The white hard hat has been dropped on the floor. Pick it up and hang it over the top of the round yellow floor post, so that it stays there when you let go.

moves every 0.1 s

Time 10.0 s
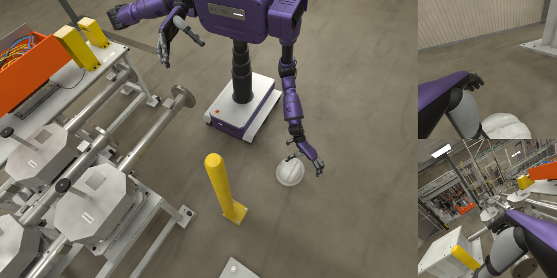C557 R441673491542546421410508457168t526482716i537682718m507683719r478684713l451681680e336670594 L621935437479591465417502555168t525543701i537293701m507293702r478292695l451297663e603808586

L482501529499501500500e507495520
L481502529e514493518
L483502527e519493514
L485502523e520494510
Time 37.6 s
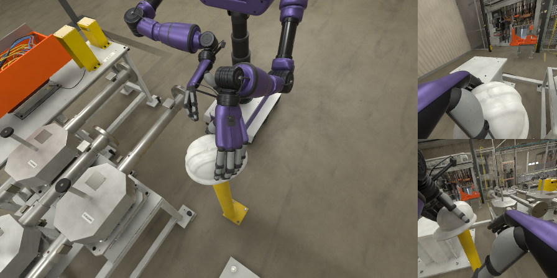C557 R470721435534570438415495448168t526482716i537682718m507683719r478684713l451681680e374663563 L473711361463592489474501597168t520550701i537322718m507321720r478327713l452334687e562719471

Lt499504498
Lt499504497
L501498501t500502499
Lt500501499
Lt500501499
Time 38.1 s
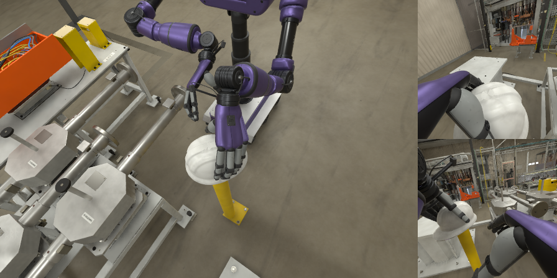C557 R470721435534570438415495448168t526482716i537682718m507683719r478684713l451681680e374663563 L473711361463592489474501597168t519554699i537322718m507321720r478327713l452334687e562719471

Lt500501499
Lt500502499
Lt500502499
Lt499501499
Lt499500500
Lt500501500
Lt500501499
Lt502498501
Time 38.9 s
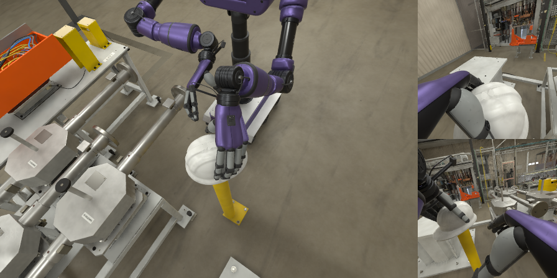C557 R470721435534570438415495448168t526482716i537682718m507683719r478684713l451681680e374663563 L473711361463592489474501597168t519552700i537322719m507321720r478327713l452334687e562719471

Lt497494503
Lt497494503
Lt500494503
Lt503495503
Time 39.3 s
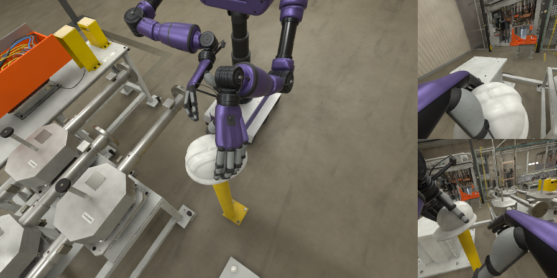C557 R470721435534570438415495448168t526482716i537682718m507683719r478684713l451681680e374663563 L473711361463592489474501597168t517548702i537322719m507321720r478327713l452334687e562719471

Lt503495503
Lt502497502
Lt502498502
hold
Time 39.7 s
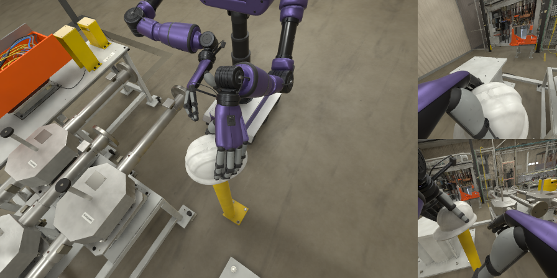C557 R470721435534570438415495448168t526482716i537682718m507683719r478684713l451681680e374663563 L473711361463592489474501597168t520543705i537322719m507321720r478327713l452334687e562719471

Lt501497502
Lt501494503
hold
Lt501494503
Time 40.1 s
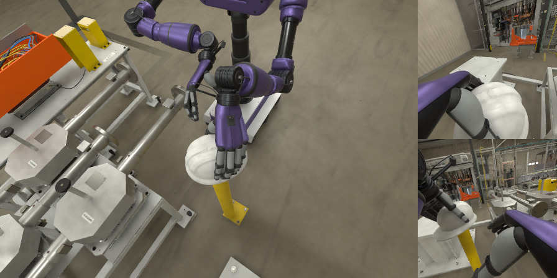C557 R470721435534570438415495448168t526482716i537682718m507683719r478684713l451681680e374663563 L473711361463592489474501597168t522537709i537322719m507321720r478327713l452334687e562719471

Lt501496502
L500498501
Lt500498501
hold
L501499501
L501499500t500499500
hold
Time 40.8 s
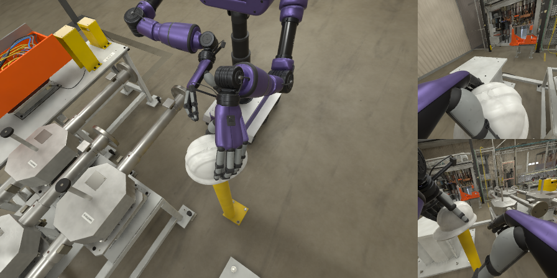C557 R470721435534570438415495448168t526482716i537682718m507683719r478684713l451681680e374663563 L473711360463592489474501597168t523532711i537322719m507321720r478327713l452334687e562719471

L501498500
Lt501500500
L501499499
hold
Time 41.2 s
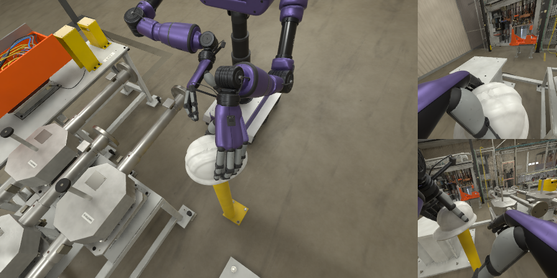C557 R470720435534570438415495448168t526482716i537682718m507683719r478684713l451681680e374663563 L473711360463592489475501597168t523533710i537322719m507321720r478327713l452334687e562718471

hold
Lt500500501
hold
hold
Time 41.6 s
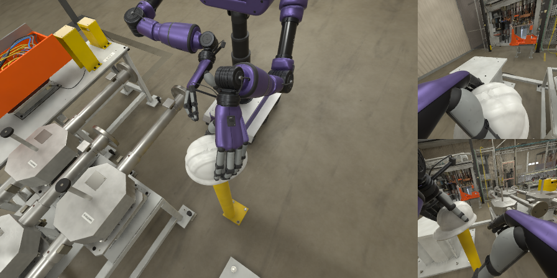C557 R470721435534570438415495448168t526482716i537682718m507683719r478684713l451681680e374663563 L473711360463592489475501597168t524533710i537322719m507321720r478327713l452334687e562718471

L501499501
hold
Lt501500500
L501499500
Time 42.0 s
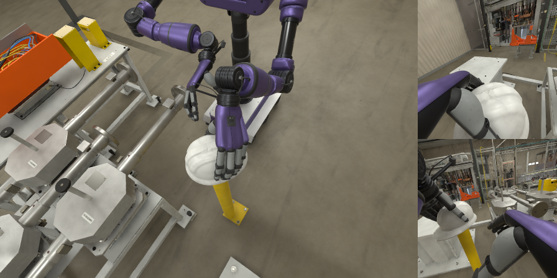C557 R470721435534570438415495448168t526482716i537682718m507683719r478684713l451681680e374663563 L473711360462592489474501597168t524535710i537322719m507321720r478327713l452334687e562718471

hold
L501499501
hold
Lt499505498
hold
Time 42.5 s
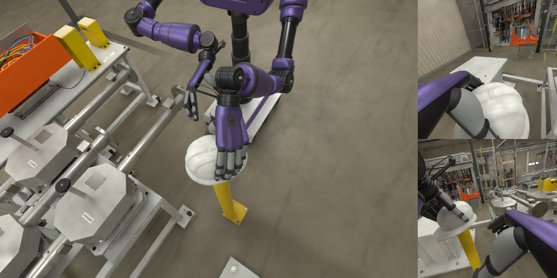C557 R470721435534570438415495448168t526482716i537682718m507683719r478684713l451681680e374663563 L473711360462592489474501597168t524537709i537322719m507321720r478327713l452334687e562718471

Lt499505497
Lt499502499
Lt499503498
Lt499504498
hold
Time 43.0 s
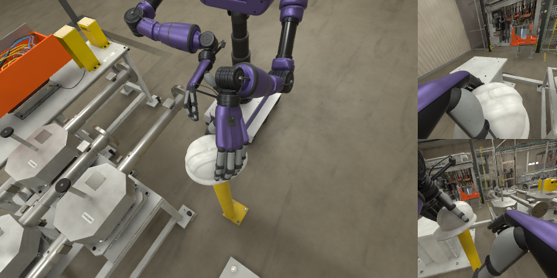C557 R470721435534570438415495448168t526482716i537682718m507683719r478684713l451681680e374663563 L473711360463592489474501597168t522543706i537322719m507321720r478327713l452334687e562718471

Lt499504498
Lt499502499
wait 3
L501498500
hold
L502497500
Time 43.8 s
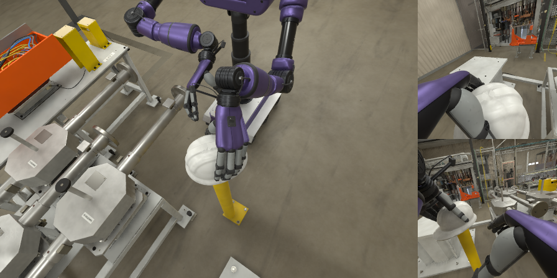C557 R470721435534570438415495448168t526482716i537682718m507683719r478684713l451681680e374663563 L473711359463592489475501597168t522544705i537322719m507321720r478327713l452334687e562718471

L502495500
L501493500
L501491500
L501489500
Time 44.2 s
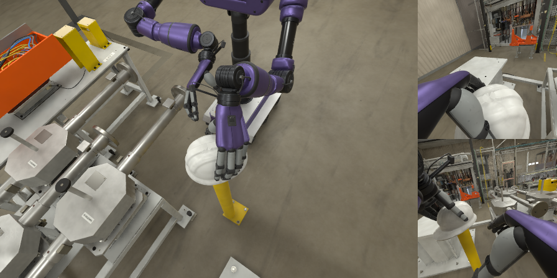C557 R470721435534570438415495448168t526482716i537682718m507683719r478684713l451681680e374663563 L473709359462592489474501597168t522544705i537322719m507321720r478327713l452334687e562717470

L501484501
L500479502
L500473502
L500467502
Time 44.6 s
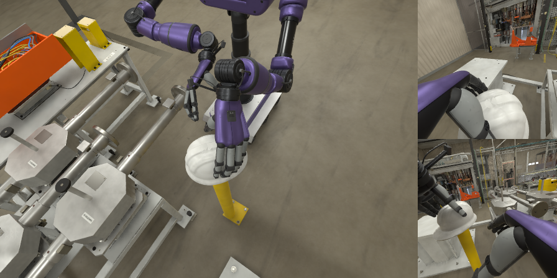C557 R470721435534570438415495448168t526482716i537682718m507683719r478684713l451681680e374663563 L473700359462592489474501597168t522544705i537322719m507321720r478327713l452334687e560713467

L500459502
L501453503e487467484
L508452509498500500500e495474486
L518456515496500502500
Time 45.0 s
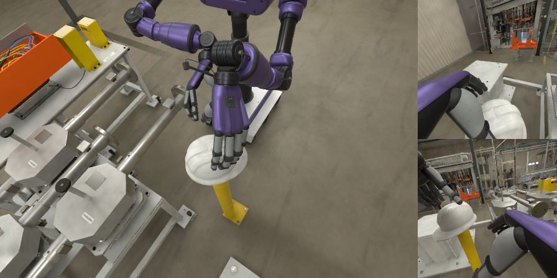C557 R469720435534570438415495448168t526482716i537682718m507683719r478684713l451681680e374662563 L474682361462592487474502596168t522544705i537322719m507321720r478327713l452334687e557703462

L531471523494501504500
L541485528494501504500
L545496531494501504500
R501499501500500500500 L545498530495501504500
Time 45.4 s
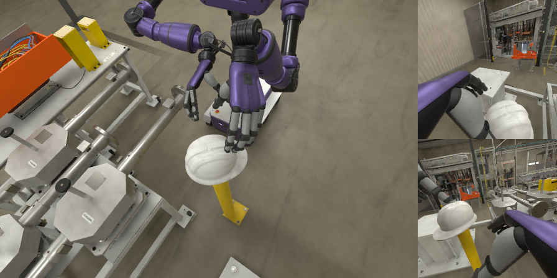C557 R470721435534570438415495448168t526482716i537682718m507683719r478684713l451681680e374663563 L490673371457587476473513595168t522544705i537322719m507321720r478327713l452334687e568713465

L542499529496501504500
L540498527497501503500e527519512
L535499524498501501500m500499500
L531499521499501500500
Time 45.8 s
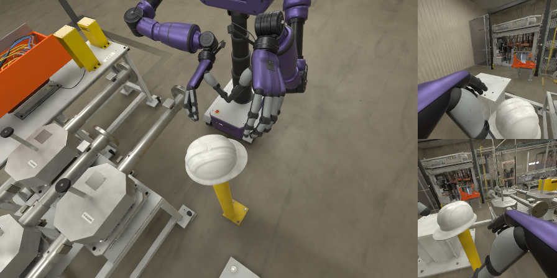C557 R470721435535570438415495447168t526482716i537682718m507683719r478684713l451681680e374663563 L506671382451581468473521594168t522544705i537322719m507321720r478327713l452334687e582725473

L525499517500501500500
L519499513501500500500
L511499508
L504500503
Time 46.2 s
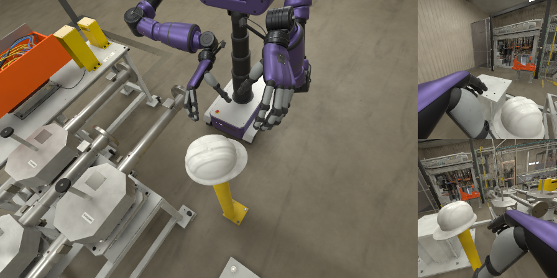C557 R470721435535570438415495447168t526482716i537682718m507683719r478684713l451681680e374663563 L514671388450580467472522594168t522544705i537322719m507320720r478327713l452334687e587728476

hold
hold
hold
hold
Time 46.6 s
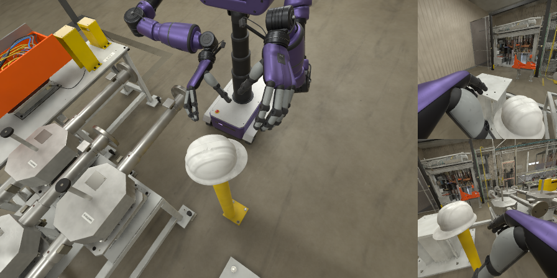C557 R470721435534570438415495448168t526482716i537682718m507683719r478684713l451681680e374663563 L514671388451581468473521594168t522544705i537322719m507320720r478327713l452334687e587727475

hold
hold
hold
hold
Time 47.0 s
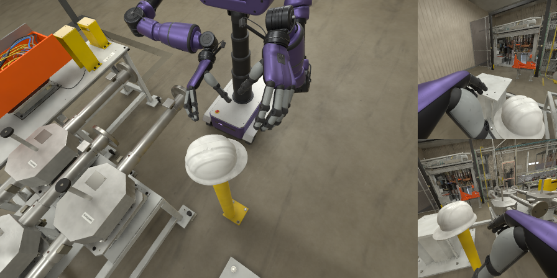C557 R470721435534570438415495448168t526482716i537682718m507683719r478684713l451681680e374663563 L514671388451581468473521594168t522544705i537322719m507320720r478327713l452334687e587727475

hold
hold
hold
